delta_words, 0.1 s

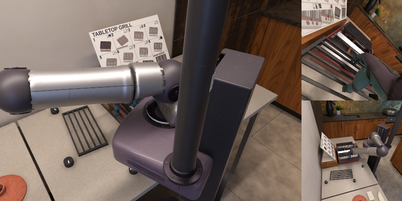R -100 674 763, 3 100 -2, 79 -1 61, 79, tips 15 -2 125, 23 92 125, 6 93 126, -10 42 56, -22 41 51. Base. Camera 833, 0 64 77, 100 -1 0

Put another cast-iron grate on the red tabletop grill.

R right 21 up 3 away 15 tipaway 0 close 15t502543496i498477499m499481497r500500500l501500501
